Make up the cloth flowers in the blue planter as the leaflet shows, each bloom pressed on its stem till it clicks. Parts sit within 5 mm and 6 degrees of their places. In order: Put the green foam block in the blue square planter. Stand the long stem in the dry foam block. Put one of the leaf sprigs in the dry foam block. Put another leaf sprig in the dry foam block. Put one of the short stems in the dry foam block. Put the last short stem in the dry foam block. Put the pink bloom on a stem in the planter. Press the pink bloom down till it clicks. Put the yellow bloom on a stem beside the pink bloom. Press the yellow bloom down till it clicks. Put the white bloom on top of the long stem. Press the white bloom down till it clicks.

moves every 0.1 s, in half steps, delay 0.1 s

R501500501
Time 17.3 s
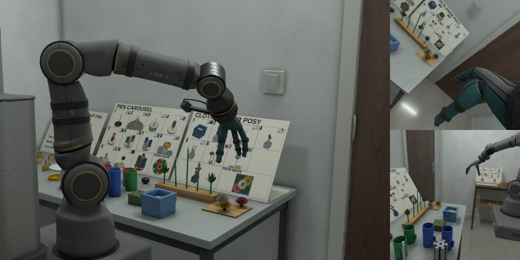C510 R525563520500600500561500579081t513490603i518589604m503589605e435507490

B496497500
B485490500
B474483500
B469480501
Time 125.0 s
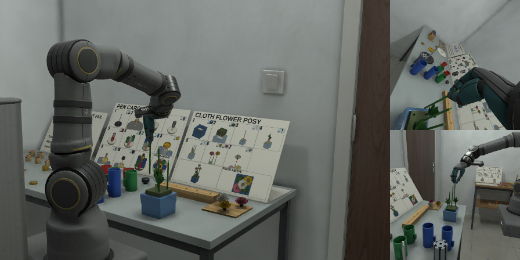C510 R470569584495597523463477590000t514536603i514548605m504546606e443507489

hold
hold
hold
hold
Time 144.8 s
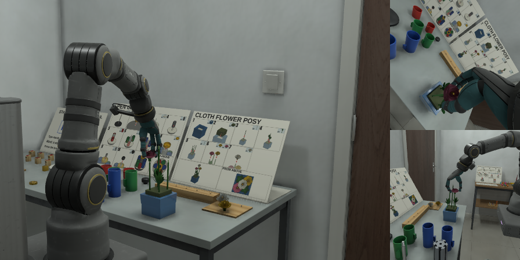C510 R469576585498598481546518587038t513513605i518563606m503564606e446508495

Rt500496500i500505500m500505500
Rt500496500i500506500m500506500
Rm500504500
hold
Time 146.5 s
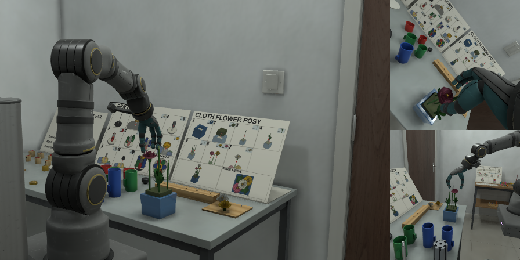C510 R470572585500600500547500588049t513508605i518570606m503570606e442506487

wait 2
Rt500505500i500495500m500494500
Rt500511500i500489500m500488500
Rt500512500i500488500m500488500
Rt500511500i500487500m500487500
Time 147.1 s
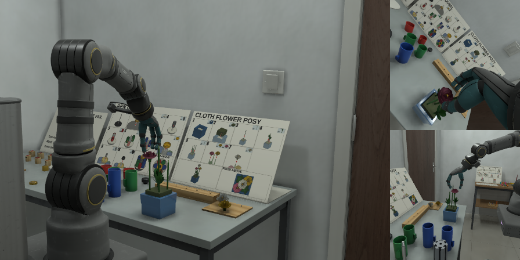C510 R470572585500600500547500588031t513517605i518561606m503560606e442506487

Rt500511500i500493500m500494500
Rt500505499i500494499m500495499
Rt500505499
Rt500505498i500495499m500497499
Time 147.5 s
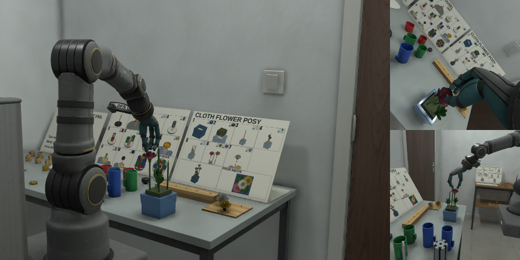C510 R470572585500600500547500588013t513526604i518552605m503552605e442506487

R500502500t500501500i500499500m500499500
R501504501t500503499i500498499m500499499
R501508501t501510497i499494498m500497499
R501510501t500500501i500500501m500500501
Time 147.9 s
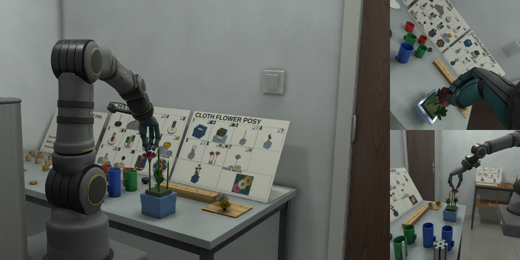C510 R469572585500600500547500588005t513531603i518548604m503550604e442506487

R503510500t500503499i500498500m500499500
R501510499t499494502i500504501m500502501
R501510499t500495501
R501512499t500494502i500503501
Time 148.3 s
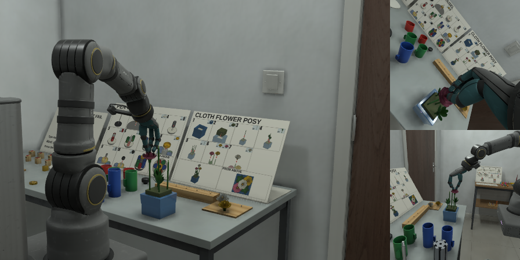C510 R469573585500600500547500588007t513530604i517550605m503550605e442506487

hold
R503500500t500496501
Rm500501501
hold
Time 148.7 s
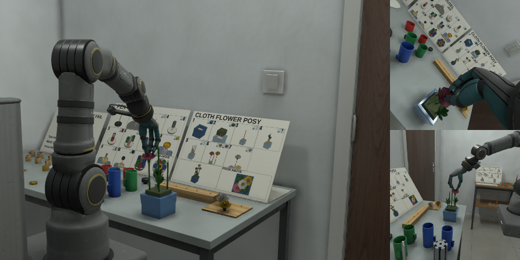C510 R469573585500600500547500588012t513526605i517551606m503551605e442506487

Rt500499500
hold
Rt500501500m500499499
hold
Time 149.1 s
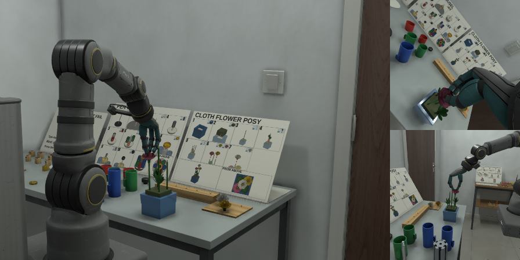C510 R470573585500600500547500588013t513526605i517551606m503551606e442506487

R500498500
R500494500t500501500
R500488500
R503482500
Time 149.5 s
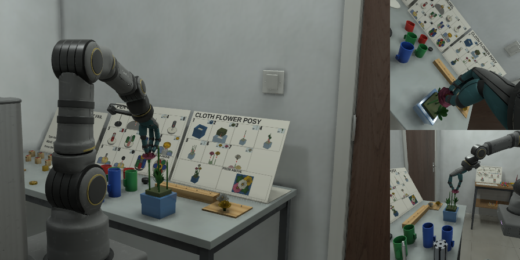C510 R469573585500600500547500588011t513527605i517551606m503551605e442506487

R503476500
R503474500
R503478500
hold
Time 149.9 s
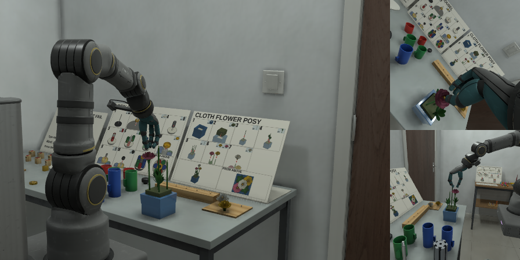C510 R469569585500600500547500588011t513527605i517551606m503551605e442506486

hold
hold
hold
R506486500i500501500m500501500
R514472501500502500500t500494500i500506500m500507500
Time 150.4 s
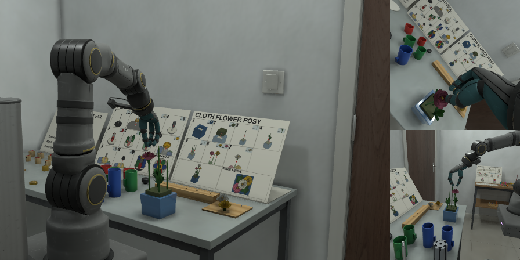C510 R470568585500600500547500588011t513527605i517551606m503551605e442506486

R541464503500508500500t500488500i500512500m500512500
R571466506500512500500t500484500i500516500m500516501
R603482509500518500500t500485500i500514500m500514501
R627500512500522500500m500509500
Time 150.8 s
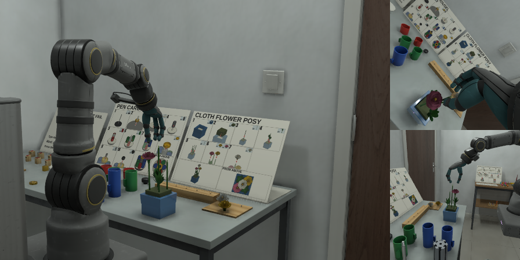C510 R475563586500600500550500587038t513515605i518565606m503565606e443506488

R640516514500526500500
R645524514500528500500
R645530514501528499500
R644534512501528499500
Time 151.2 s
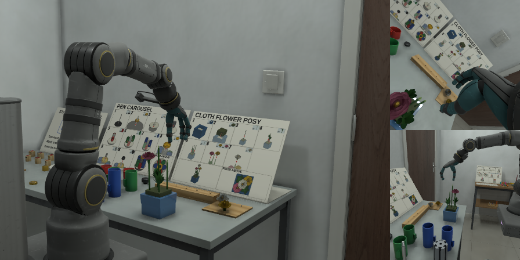C510 R496565588499600500561501579051t513508605i518570606m503571605e450508497

R640546511501528499500
R630562512501528499500
R611588509500530497500
R587610507499528499500
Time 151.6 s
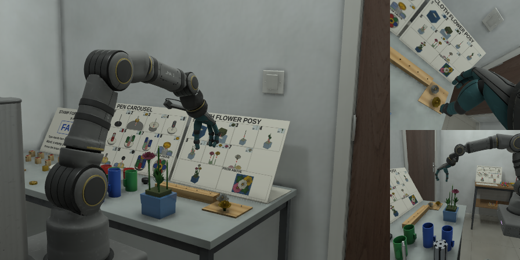C510 R516572590499600500572500570051t513507605i518571606m503571605e459513506

R564628504500528500500
R544636503501524499500
R527634503501520499500
R517626501501516499500
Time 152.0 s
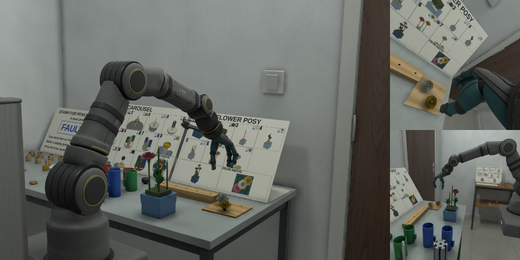C510 R527591591500600500581501558051t513507605i518571606m503571605e463520515

R508602500
R504576499
R503546500
R501524499
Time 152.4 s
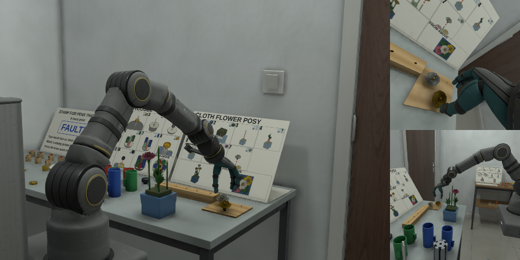C510 R528607591500600500584500554051t513507605i518571606m503571605e464524521

hold
hold
hold
hold
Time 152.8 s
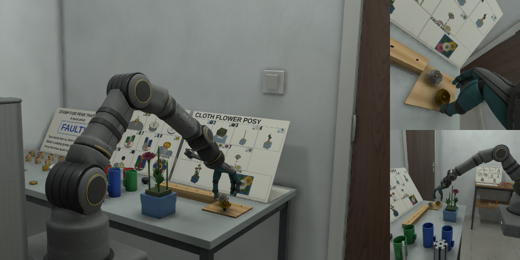C510 R528609591500600500584500554051t513507605i518571606m503571605e464525521

hold
R500508500
R500518500
R500530500
R500536497
R501536499
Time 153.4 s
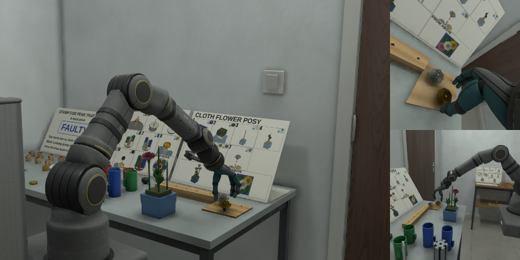C510 R528612591500600500584500554051t513507605i518571606m503571605e464526522

R501532499
R500522500
hold
hold
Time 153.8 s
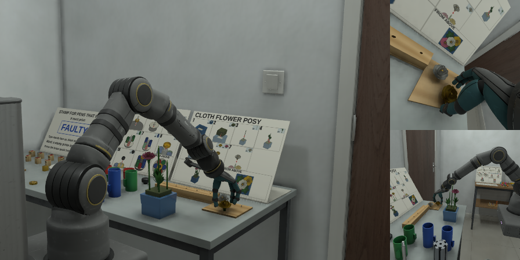C510 R528616591500600500584500554051t513507605i518571606m503571605e464528524

hold
hold
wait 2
Rt500505500i500496500m500495500
hold
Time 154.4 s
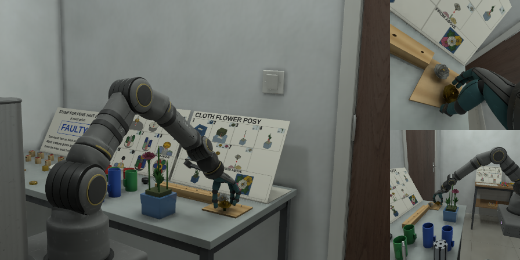C510 R528617591500600500584500554049t513508605i518570606m503570605e464528524

Ri500496500m500495500
Rt500504500i500495500m500495500
Rt500504500i500495500m500495500
Rt500504500i500494500m500495500
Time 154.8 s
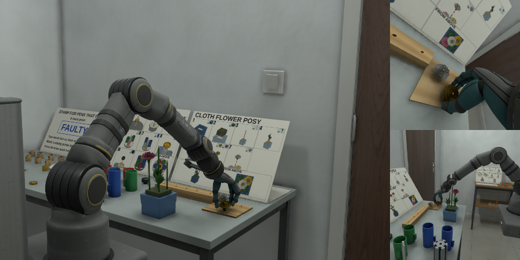C510 R528617591500600500584500554039t513513605i518564606m503564606e464528524

Rt500502500i500498500m500499500
Rt500502499
Ri500500499
hold
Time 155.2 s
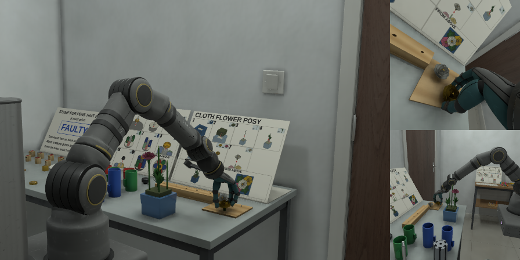C510 R528617591500600500584500554038t513513604i518563606m503563606e464528524

hold
hold
R501484499
R501466499
R499434499500498500500
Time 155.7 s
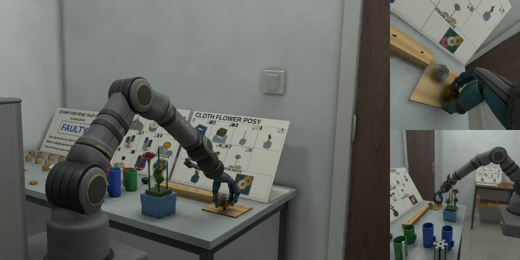C510 R528615591500600500584500554038t513513604i518563605m503563606e464527523

R494408500500494500500t500502500i500498500
R486380499500486500500
R477362499500480500500
R462352497500472500500t500502500m500499499
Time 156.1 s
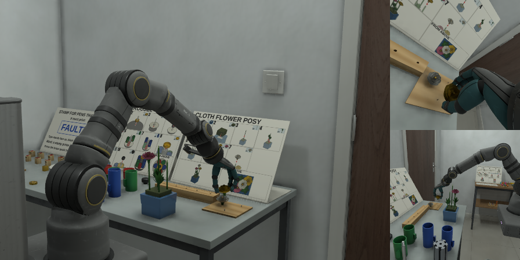C510 R526600591500600500581500558037t513514604i518563605m503563606e463521516

R449352495500468500500
R432358494499464501500m500499500
R418366493499464501500
R401378493499464501500
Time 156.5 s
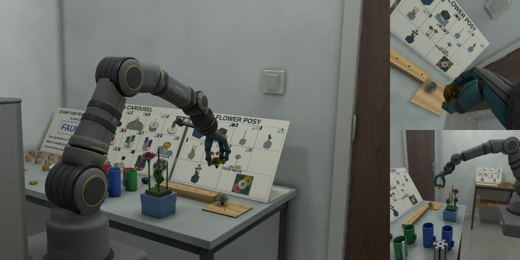C510 R518578590500600500570500571036t513514604i518563605m503562605e459513506

R387392492500464500500
R374418490500464500500
R369448490500466500500
R375496487499470501500
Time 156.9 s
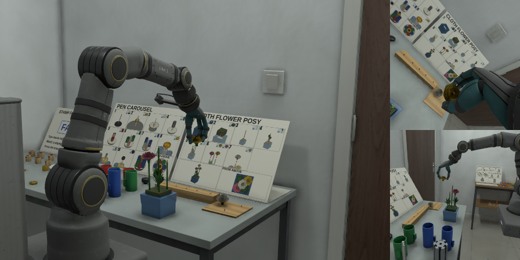C510 R500564589501600500556499583036t513514604i518563605m503562605e451509496

R387534489499476501500
R417554489499484501500
R444554492
R469538496
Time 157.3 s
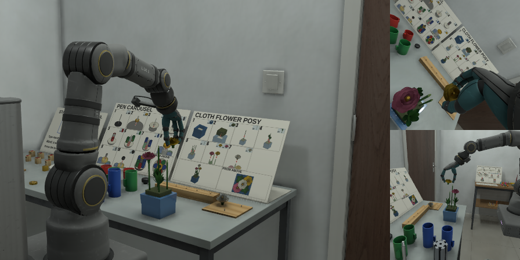C510 R485569588501600500547499588036t513514604i518563605m503562605e446507492

hold
hold
hold
hold
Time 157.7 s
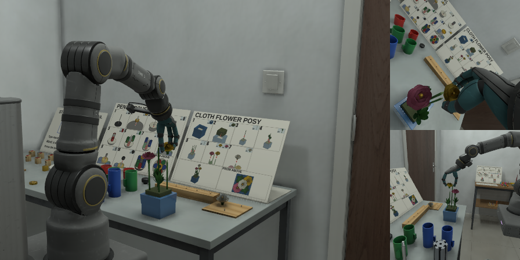C510 R483572587500600500546500589036t513514604i518563605m503562605e446507491

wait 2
R503500500497500503500
R503502500493500504500
R503502500484500506500
R501504499480500508500
R501502499480500508500
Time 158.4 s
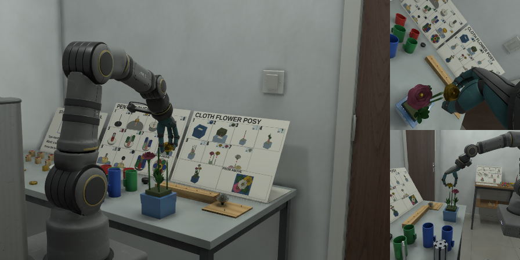C510 R483572587498600495546505589036t513514604i518563605m503562605e447507494

R501504499483500508500
hold
hold
hold
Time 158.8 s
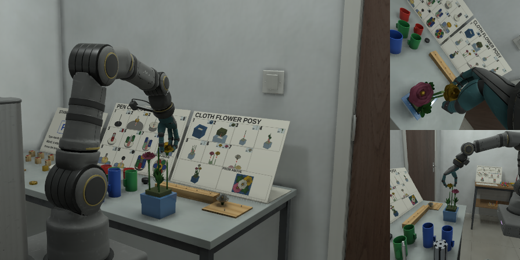C510 R483573587495599487546514588036t513514604i518563605m503562605e449508496

hold
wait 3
R503506500
R503510500
R503514500
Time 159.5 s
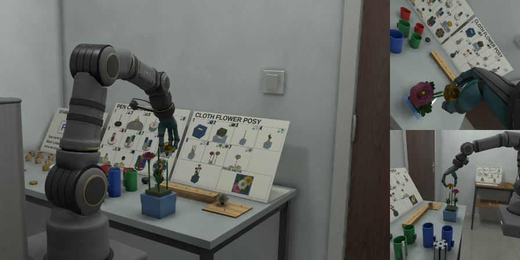C510 R483573587495599486546514588036t513514604i518563605m503562605e449508497

R501514499
R501514499
R500512500
R500512500
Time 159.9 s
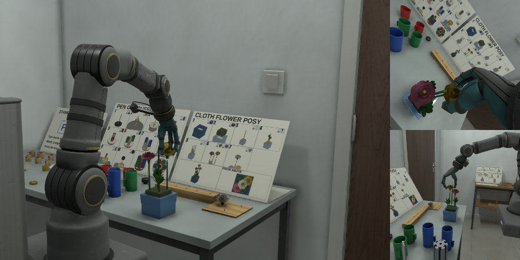C510 R483575587495599486546514588036t513514604i518563605m503562605e449508497

R500512500
hold
hold
R503502500
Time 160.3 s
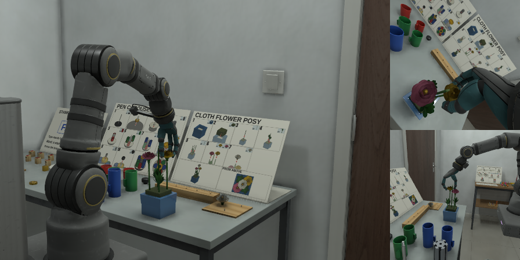C510 R483577587495599486546515588036t513514604i518563605m503562605e449509497

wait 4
Rt500501500i500499500
Rt500501500i500499500
Rt500499500i500501500m500501500
Rt500498500i500502500m500502500
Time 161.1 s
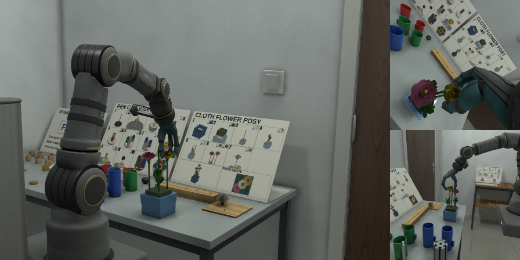C510 R483577587495599486546515588036t513513604i518563605m503562605e450509497

Rt500497500i500503500m500503500
Rt500497500i500504500m500504500
Rt500497500i500505500m500506500
hold
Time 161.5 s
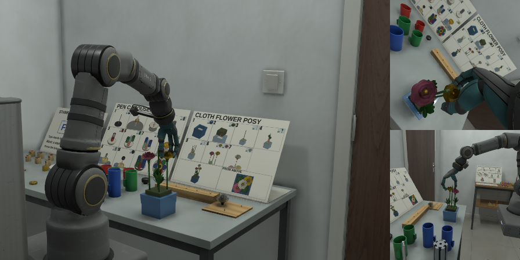C510 R483577587495599486546515588043t513511604i518567605m503566605e450509497

hold
hold
R501496499501500499500
R501490499506500497500
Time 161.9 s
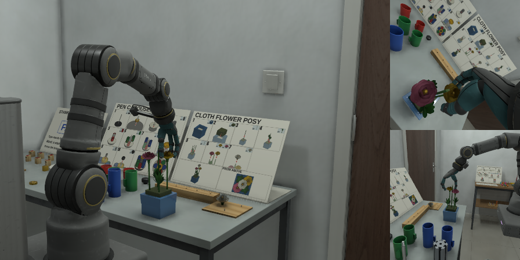C510 R483577587495599486546515588048t512509604i518569605m503570605e450509497

R500482497512500495500
R500474497519500494500
R500472497520500492500
R501474499519500494500
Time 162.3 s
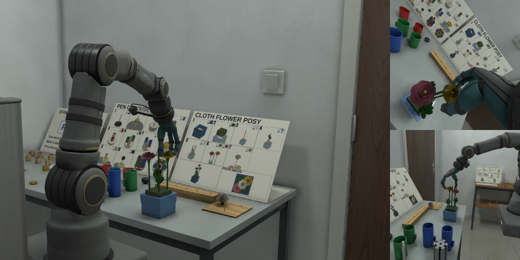C510 R483575587497600492546508588048t512509604i518569605m503570605e447507494

R500482500514500495500
R501488501
hold
hold
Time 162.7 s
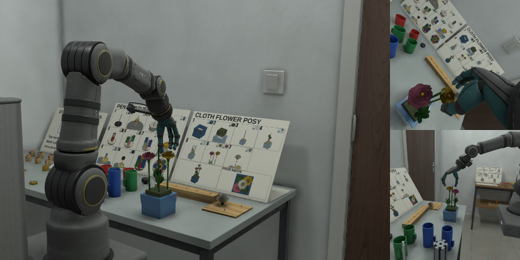C510 R483572587500600500546500589048t512509604i518569605m503570605e446507491

hold
R501500499
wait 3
Rt500507500i500494500m500494500
Rt500513500i500489500m500489500
Rt500513500i500488500m500488500
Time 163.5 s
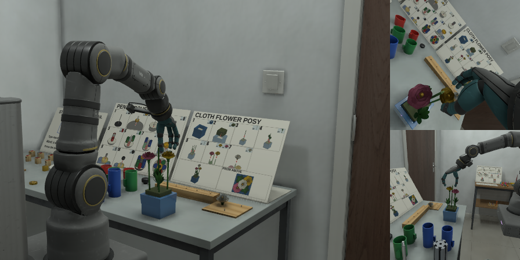C510 R483572587500600500546500589041t513513604i518566605m503567605e446507491

Rt500511500i500488500m500488500
Rt500501500i500498500m500498500
Rt501513496i500491497m500495498
Rt500503500i500496500m500496500
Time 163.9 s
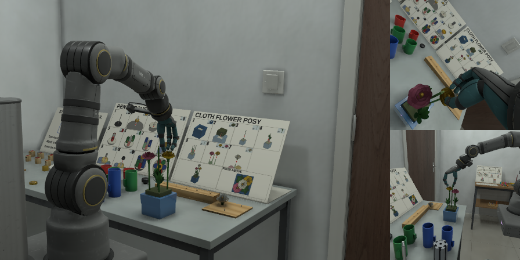C510 R483572587500600500546500589020t513523604i518555605m503556605e446507491

hold
Rt500498501i500502501m501500500
Rt501514495i499491497m501495498
R503500500t500501500i500499500m500499500
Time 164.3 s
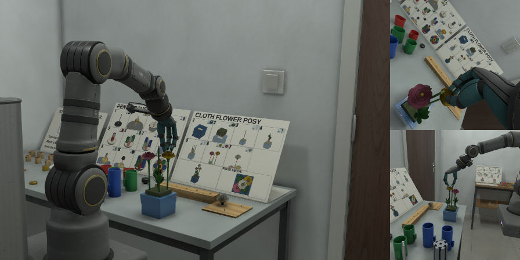C510 R483572587500600500546500589011t513528604i518551605m504552605e446507491

R506504500t500504499i500497499m500498499
R508506500t501508497i500494498m500496499
R507510499t500495502i500503501m500501501
R506510500
